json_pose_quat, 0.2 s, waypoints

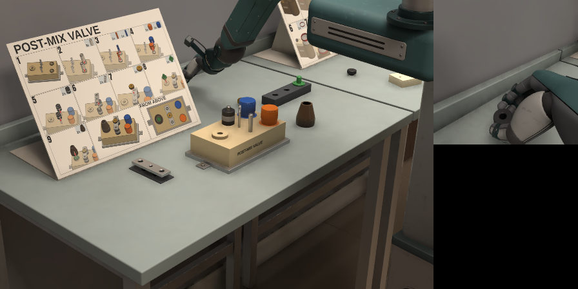R 809 -87 33, 53 42 -74, 62 -78 0, 24, tips 15 27 124, 21 65 125, 4 68 125. Base. Camera -622 1070 731, 67 -60 -43, -67 -75 1
{"arm": {"position": [0.809, -0.087, 0.033], "rotation": [0.121, -0.879, -0.308, -0.343], "gripper": 0.024, "thumb": [0.015, 0.027, 0.124], "index": [0.021, 0.065, 0.125], "middle": [0.004, 0.068, 0.125]}, "base": [0.000, 0.000, 0.000]}

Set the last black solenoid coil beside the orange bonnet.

{"arm": {"position": [0.807, -0.086, 0.049], "gripper": 0.008, "thumb": [0.016, 0.036, 0.122], "index": [0.020, 0.058, 0.123], "middle": [0.004, 0.064, 0.124]}}
